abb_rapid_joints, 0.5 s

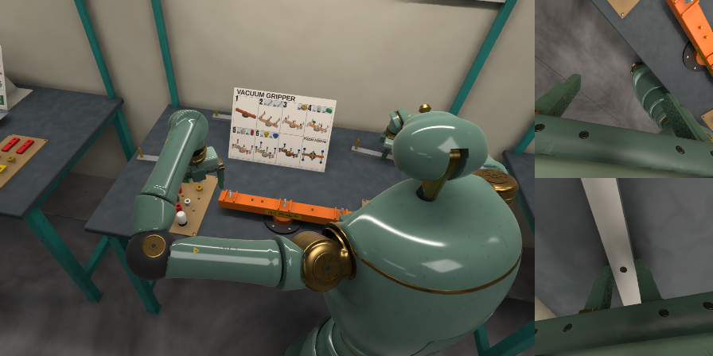R joints 80 42 -102 46 -106 72 -63, 581 -452 22, 10 -4 -99, -74 67 -10, 30. L joints 144 73 -120 109 152 -127 79, 388 400 340, 0 0 -100, 0 -100 0, 110. Torso joints 378. Base. Camera -230 487 1019, 63 -29 -72, -39 -92 3
T_ROB_R: MoveAbsJ [80.3,42.5,-101.5,46.2,-105.7,72.1,-63.4], vmax, fine, tool0;
T_ROB_R: g_MoveTo 29.9;
T_ROB_L: MoveAbsJ [143.6,73.3,-120.5,109.1,152.4,-126.6,78.9], vmax, fine, tool0;
T_ROB_L: g_MoveTo 110.0;
Set_torso [378.3];
Set_base [0.0,0.0,0.0];

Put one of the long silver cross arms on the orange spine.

T_ROB_R: MoveAbsJ [80.3,42.9,-101.6,46.8,-105.8,72.0,-63.0], vmax, fine, tool0;
T_ROB_R: g_MoveTo 18.1;
